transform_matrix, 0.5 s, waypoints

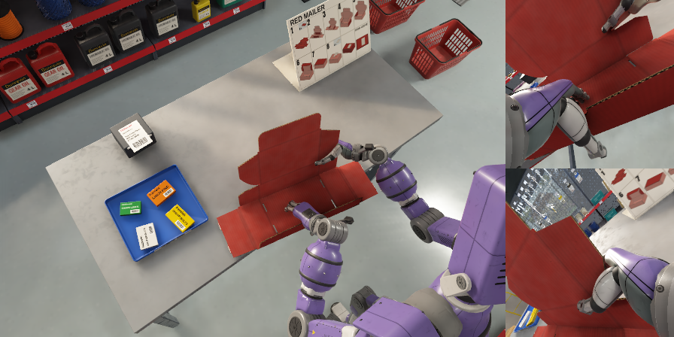R 598 -100 92, 18 95 -26, 96 -22 -15, 52, tips 15 13 124, 21 80 125, 4 81 125, -13 80 122. L 442 57 17, 0 1 -100, -100 4 0, 96, tips 15 8 123, 21 -106 124, 4 -107 125, -13 -107 122. Base. Camera 266 486 1235, 32 -29 -90, -58 -81 6
right matrix: 0.196 0.964 0.179 0.598 0.221 -0.222 0.950 -0.100 0.955 -0.147 -0.257 0.092; gripper: 0.052; thumb: 0.015 0.013 0.124; index: 0.021 0.080 0.125; middle: 0.004 0.081 0.125; ring: -0.013 0.080 0.122
left matrix: -0.042 -0.999 0.001 0.442 -0.999 0.042 0.008 0.057 -0.008 -0.001 -1.000 0.017; gripper: 0.096; thumb: 0.015 0.008 0.123; index: 0.021 -0.106 0.124; middle: 0.004 -0.107 0.125; ring: -0.013 -0.107 0.122
base: 0.000 0.000 0.000

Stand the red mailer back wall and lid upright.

right matrix: 0.238 0.955 0.179 0.613 0.215 -0.232 0.949 -0.104 0.947 -0.188 -0.260 0.087; thumb: 0.016 0.013 0.124
left matrix: -0.051 -0.997 -0.051 0.440 -0.999 0.051 0.006 0.057 -0.003 0.052 -0.999 0.005; thumb: 0.015 0.007 0.124; middle: 0.006 -0.102 0.127; ring: -0.012 -0.107 0.122
